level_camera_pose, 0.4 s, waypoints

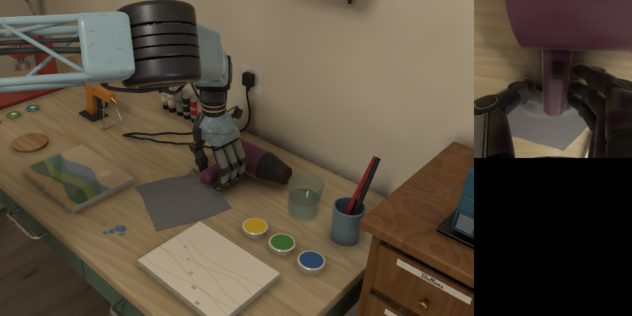R -43 753 1121, 1 100 0, 73 -1 -68, 58, tips 0 -42 176, 30 39 178, 0 39 178, -30 39 178. Camera 1534, 1 53 85, 100 -2 0
R489688530501600500573499432058t500500500i500500500m500500500r500500500

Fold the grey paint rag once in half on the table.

R490688530501600500573499432020t500518500i500482500m500483500r500483500
